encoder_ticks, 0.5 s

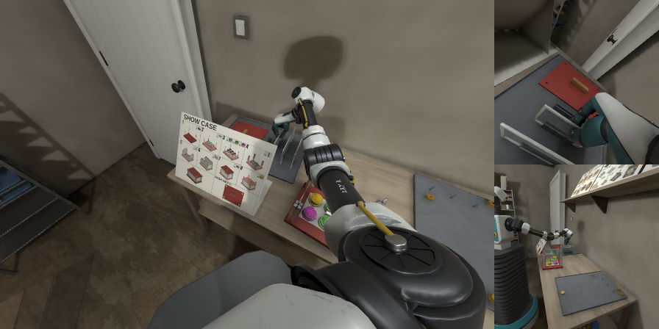R joints 55 35 46 52 -84 -58, 587 -483 105, 0 0 -100, 81 59 0, 0, tips 15 38 125, 24 51 126, 6 53 125, -10 40 64, -21 40 57. Torso joints 359. Base. Camera 77 -41 637, 58 -30 -76, -45 -89 1
2675,2444,2569,2642,1092,1384,0,15,38,125,24,51,126,6,53,125,-10,40,64,-21,40,57,359,0,0,2048

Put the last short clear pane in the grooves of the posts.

2679,2458,2636,2648,1040,1433,0,16,46,122,23,49,124,6,53,124,-10,40,60,-21,40,54,359,0,0,2048
